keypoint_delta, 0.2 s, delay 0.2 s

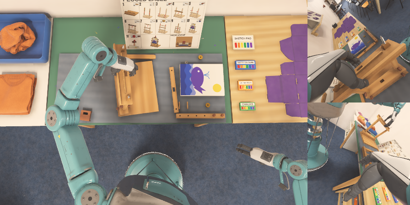R 456 1014 -69, 0 100 0, -86 0 51, 96, tips 15 -12 123, 21 106 124, 4 106 125. L -127 863 281, -22 97 -4, -97 -22 -13, 49, tips 15 -14 124, 24 -79 125, 7 -79 125. Base. Camera 1154, 0 98 18, 100 0 0

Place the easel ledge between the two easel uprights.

R500500500 L485568497513504502485497498t501479497i499511499m500510498 B500500500
